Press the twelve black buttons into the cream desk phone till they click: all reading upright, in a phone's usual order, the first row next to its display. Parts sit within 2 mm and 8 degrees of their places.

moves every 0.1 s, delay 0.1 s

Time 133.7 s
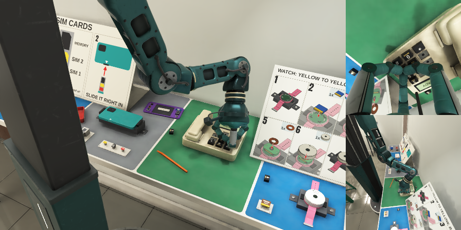C537 R543673440500600500507500600003t500489635i508504635m492505635e488599426

R500504501i502501502
R500506500
R500507500t500498503m498501502
R501500501
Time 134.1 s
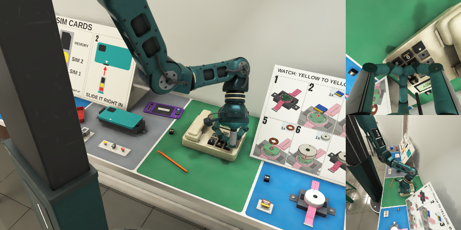C537 R543673440500600500507500600002t500491634i508504635m492505635e489599426

R500500501i503502503m498501503
Rt500498503
R500502500t500498502i502501502
hold
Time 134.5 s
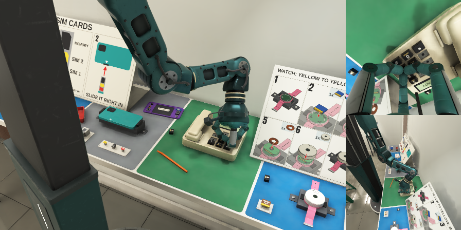C537 R543673440500600500507500600004t500490636i509505636m491505636e488599426

hold
R501500500
hold
hold
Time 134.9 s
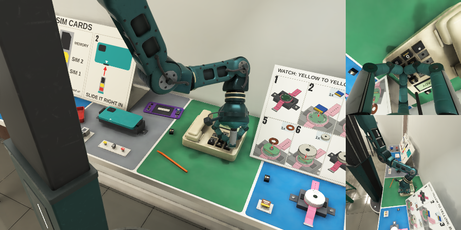C537 R543672440500600500507500600005t500489637i509505637m491505637e489599426

R500501500m500500499
hold
R500500500
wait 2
Ri500500499
Rt500494500i504502499m496502500
R499502499t500487500i509505499m491505500
